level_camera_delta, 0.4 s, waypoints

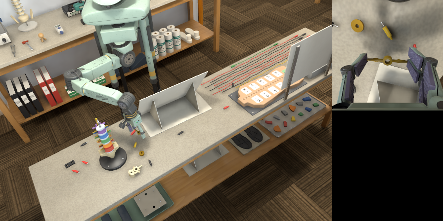R -289 1198 1026, 5 100 2, -71 2 71, 82. Base. Camera 2039, -8 71 70, 99 11 0

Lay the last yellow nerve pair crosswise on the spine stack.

R467378486498450501497 B500500500
